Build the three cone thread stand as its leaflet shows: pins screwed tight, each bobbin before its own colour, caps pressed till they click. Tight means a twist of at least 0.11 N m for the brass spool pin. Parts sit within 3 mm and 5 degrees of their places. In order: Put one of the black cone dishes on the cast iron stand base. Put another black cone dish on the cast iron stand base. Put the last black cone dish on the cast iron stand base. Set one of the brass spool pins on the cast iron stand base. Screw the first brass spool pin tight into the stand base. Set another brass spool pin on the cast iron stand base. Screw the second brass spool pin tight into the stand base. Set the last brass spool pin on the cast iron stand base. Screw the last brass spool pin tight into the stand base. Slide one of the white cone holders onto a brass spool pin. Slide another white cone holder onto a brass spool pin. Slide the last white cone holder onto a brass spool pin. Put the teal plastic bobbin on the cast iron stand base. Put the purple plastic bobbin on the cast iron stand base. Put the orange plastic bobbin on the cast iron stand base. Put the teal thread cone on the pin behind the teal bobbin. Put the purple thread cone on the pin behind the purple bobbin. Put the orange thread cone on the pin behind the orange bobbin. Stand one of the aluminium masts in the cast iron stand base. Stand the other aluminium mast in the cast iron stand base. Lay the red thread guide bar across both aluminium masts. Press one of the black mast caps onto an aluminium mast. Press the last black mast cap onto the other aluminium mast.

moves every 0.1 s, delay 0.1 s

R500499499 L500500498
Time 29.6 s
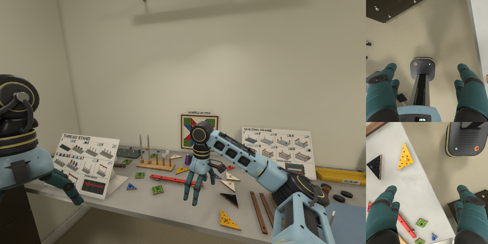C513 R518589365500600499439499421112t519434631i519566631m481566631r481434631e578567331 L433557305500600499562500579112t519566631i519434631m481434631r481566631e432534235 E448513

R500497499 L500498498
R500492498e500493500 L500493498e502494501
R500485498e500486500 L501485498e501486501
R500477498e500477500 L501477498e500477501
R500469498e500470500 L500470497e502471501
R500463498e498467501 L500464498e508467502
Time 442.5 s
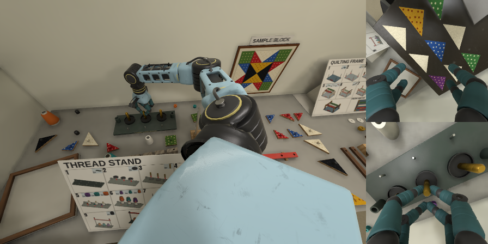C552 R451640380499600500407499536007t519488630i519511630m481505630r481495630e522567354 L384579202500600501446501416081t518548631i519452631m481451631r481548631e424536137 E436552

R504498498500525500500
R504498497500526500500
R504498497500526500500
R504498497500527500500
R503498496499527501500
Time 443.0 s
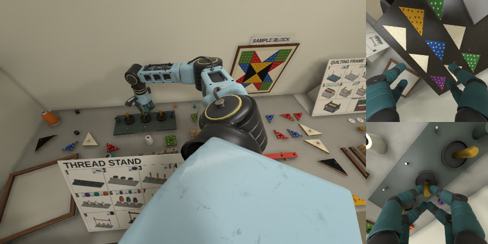C552 R452640380499600501424499565007t519488630i519511630m481505630r481495630e524567354 L384579202500600501446501416081t518548631i519452631m481451631r481548631e424536137 E436552

R503498496500527501500
R503498496500526501500
R503497496500526500500
R502497496500526500500
R502498496500527500500
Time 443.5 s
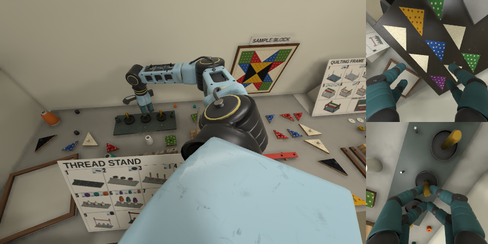C552 R453640379499600501451499587007t519488630i519511630m481505630r481495630e525567354 L384579202500600501446501416081t518548631i519452631m481451631r481548631e424536137 E436552

R502498496500527501500
R502498495500527501500
R502498495500527501500
R502498495500527501500
R501498495500527500500
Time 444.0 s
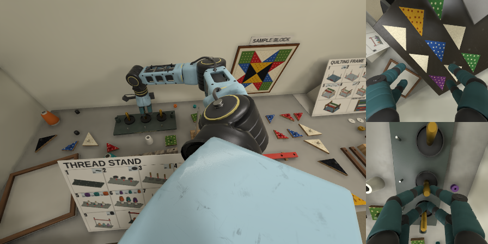C552 R454640377500600501485499599007t519488630i519511630m481505630r481495630e526568354 L384579202500600501446501416081t518548631i519452631m481451631r481548631e424536137 E436552

R501498495500526500500
R501498495500526500500
R501498495500526501500e500497501
R500498495500527501500
R500498495500527501500
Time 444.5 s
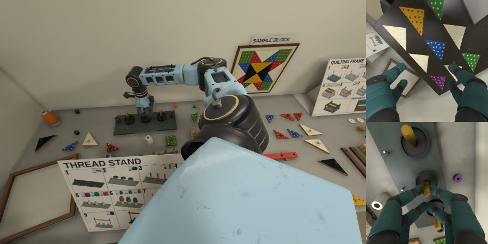C552 R455640376500600501520499598007t519488630i519511630m481505630r481495630e527567354 L384579202500600501446501416081t518548631i519452631m481451631r481548631e424536137 E436552

R500498495500527500500
R499498495500526500500
R499498496500526500500
R499498496500526501500
R498498496500526501500
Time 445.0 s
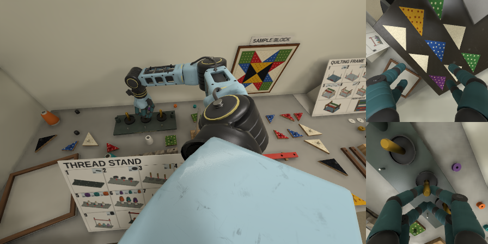C552 R454640374500600501553499585007t519488630i519511630m481505630r481495630e527568354 L384579202500600501446501416081t518548631i519452631m481451631r481548631e424536137 E436552

R498498496500527501500
R498498497500527500500
R497498497500527500500
R497498497500526500500
R497498497500526500500
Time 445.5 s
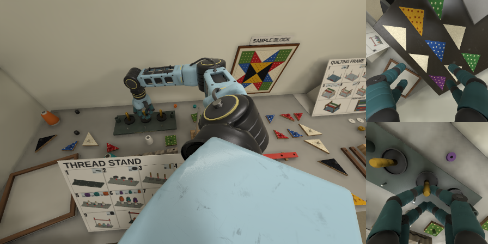C552 R453640373501600501580499560007t519488630i519511630m481505630r481495630e526569354 L384579202500600501446501416081t518548631i519452631m481451631r481548631e424536137 E436552

R497498497500526501500
R498499498500527501500
R498499498500526501500
R498499498501525500500
R498498498501523500500
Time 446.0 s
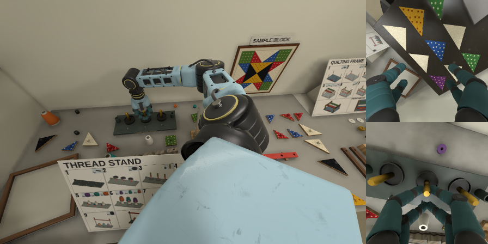C552 R452640372500600500596500529007t519488630i519511630m481505630r481495630e525570354 L384579202500600501446501416081t518548631i519452631m481451631r481548631e424536137 E436552

R498498499500519500500
R499498499500515500500
hold
Rt500523488i499463472
hold
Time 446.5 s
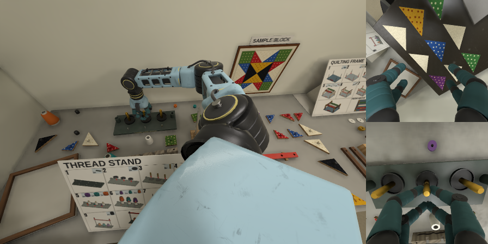C552 R451640371501600500600499508007t519488630i519511630m481505630r481495630e524570354 L384579202500600501446501416081t518548631i519452631m481451631r481548631e424536137 E436552

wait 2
Rt500512495i499479489m500481489r500518489
Rt500501500i500501500m500499500r500499500
Rt500498500i500502500m500502500r500498500
Rt500496500i500504500m500504500r500497500
Rt500493500i500507500m500512500r500490500
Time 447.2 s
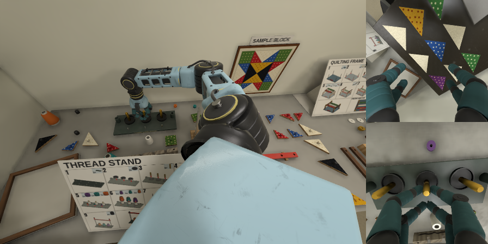C552 R451640372501600501600499507013t519485631i519514631m481507630r481492630e524570354 L384579202500600501446501416081t518548631i519452631m481451631r481548631e424536137 E436552

Rt500492500r500489500
Rt500497500i500504500m500509500
Rt500501500m500505500
Rt499500500i500503500m500505500r500495500
Rt500499500
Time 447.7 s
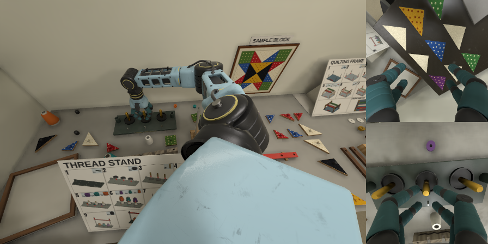C552 R451640372501600501600499507024t519480631i519520631m481519631r481481630e524570354 L384579202500600501446501416081t518548631i519452631m481451631r481548631e424536137 E436552

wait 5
R500500500
hold
hold
R501500499
R501500499
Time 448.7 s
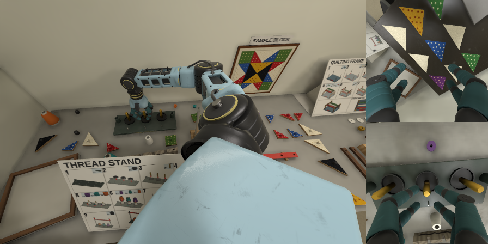C552 R451640372501600501600499507027t519478631i519522631m481522631r481478631e524570354 L384579202500600501446501416081t518548631i519452631m481451631r481548631e424536137 E436552

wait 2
R502499500500492500500
R504499500500483500500e501496501
R506499501500470500500e503494502
R508499502500459500500
R508499503500452500500
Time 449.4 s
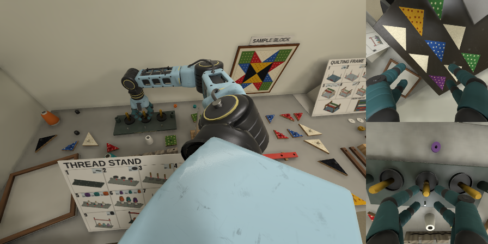C552 R452640372501600501595499532027t519478631i519522631m481522631r481478631e525569354 L384579202500600501446501416081t518548631i519452631m481451631r481548631e424536137 E436552

R508499503500449500500
R508500505500448500500
R507500505500447500500
R506499507500447500500
R504498507500447500500
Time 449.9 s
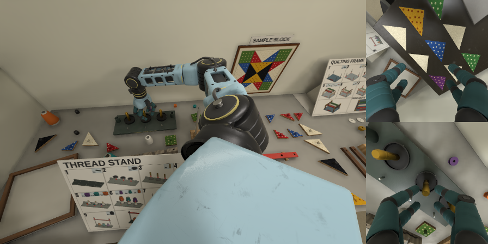C552 R454640374500600501552499585027t519478631i519522631m481522631r481478631e527568354 L384579202500600501446501416081t518548631i519452631m481451631r481548631e424536137 E436552

R503498507500447500500
R502499508500447500500
R501499508500447500500
R500500508500447500500e495497501
R499499507500446500500e494497501
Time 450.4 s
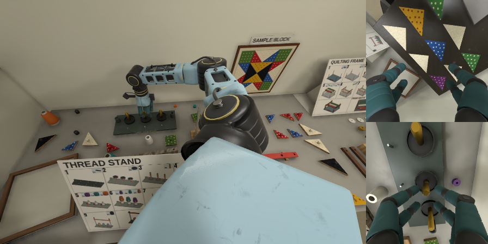C552 R454640378500600501484499599027t519478631i519522631m481522631r481478631e526567355 L384579202500600501446501416081t518548631i519452631m481451631r481548631e424536137 E436552

R498499507500446500500
R497498506500447500500
R495498506500447500500
R494499505500447500500
R493500505500447500500
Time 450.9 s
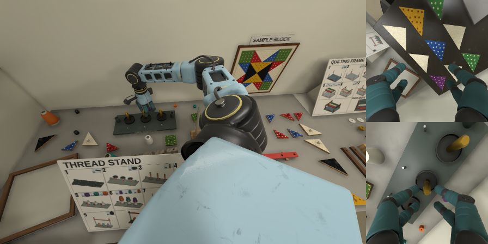C552 R452639380499600500423499564027t519478631i519522631m481522631r481478631e524567355 L384579202500600501446501416081t518548631i519452631m481451631r481548631e424536137 E436552

R493500504500447500500
R493500502500447501500
R493499501501447501500
R493499500501447501500
R492498498501447500500
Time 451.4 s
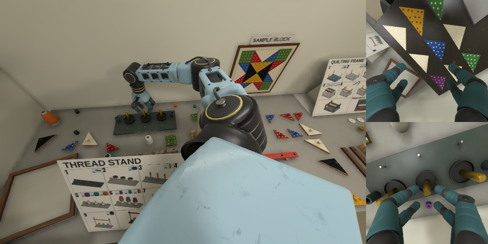C552 R449640380499600500400499499027t519478631i519522631m481522631r481478631e521568354 L384579202500600501446501416081t518548631i519452631m481451631r481548631e424536137 E436552

R492499497500446500500e489498499
R493499496500446500500
R493499495500447500500
R494499494501447500500
R495499494501447500500
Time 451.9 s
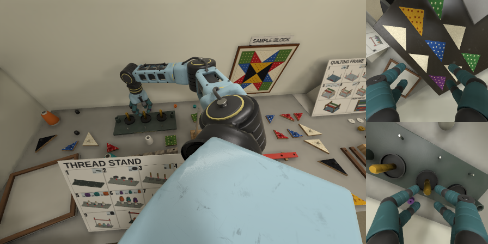C552 R447640379499600499426499433027t519478631i519522631m481522631r481478631e518568354 L384579202500600501446501416081t518548631i519452631m481451631r481548631e424536137 E436552

R496499493501447500500
R497499493500447500500
R498499492500447500500
R499499491500447500500
R500499491500447500500
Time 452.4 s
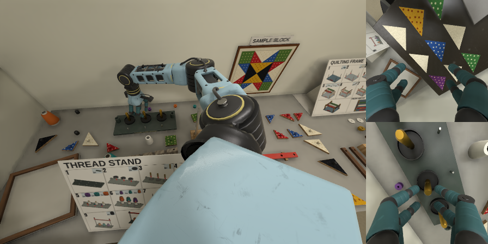C552 R446640376500600499487499401027t519478631i519522631m481522631r481478631e517568354 L384579202500600501446501416081t518548631i519452631m481451631r481548631e424536137 E436552

R502499490500447500500
R503499491500447500500e502496501
R504499491500447500500e503495502
R504499492500450500500
R504500492500454500500
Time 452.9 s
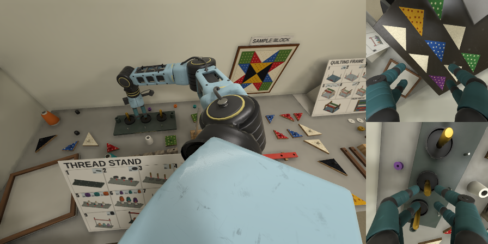C552 R447640373501600500555499416027t519478631i519522631m481522631r481478631e518567354 L384579202500600501446501416081t518548631i519452631m481451631r481548631e424536137 E436552

R504500494500462500500
R504500496500471500500
R503500498500482500500
R502499499500490500500
hold
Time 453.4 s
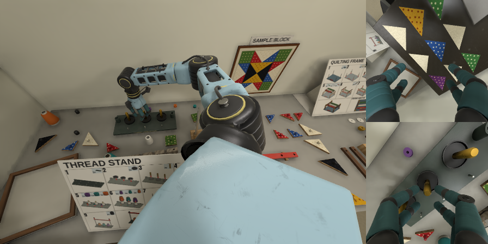C552 R448640372501600500582499443027t519478631i519522631m481522631r481478631e520566355 L384579202500600501446501416081t518548631i519452631m481451631r481548631e424536137 E436552

R501499499
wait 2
Rt500504500i500495500m500496500r500504500
hold
R501500499t500504500
Rt500504500i500495500m500496500r500504500
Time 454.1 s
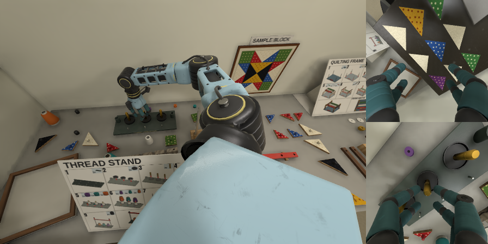C552 R448640372501600500583499444019t519482631i519518631m481518631r481481631e520566355 L384579202500600501446501416081t518548631i519452631m481451631r481548631e424536137 E436552

Rt500504500m500496500
Rt500504500i500496500m500496500r500504500
R501499499t500504500i500495500m500496500r500504500
Rt500504500i500500501m500496500
Rt500499500i500501500m500496501r500504501
